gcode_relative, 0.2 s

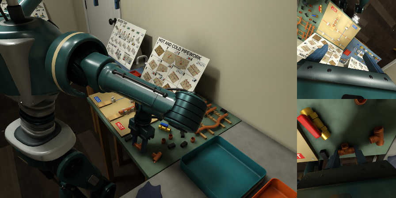R 182 -315 18, -17 5 -98, -27 -96 0, 46. L 417 1 511, 0 0 -100, 0 100 0, 110. Base. Camera -301 -658 683, 70 43 -58, 53 -85 1

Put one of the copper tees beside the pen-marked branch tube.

T1 G91 G1 X-0.2 Y0.0 Z9.4 A0.0 B0.0 C0.0 S35.8
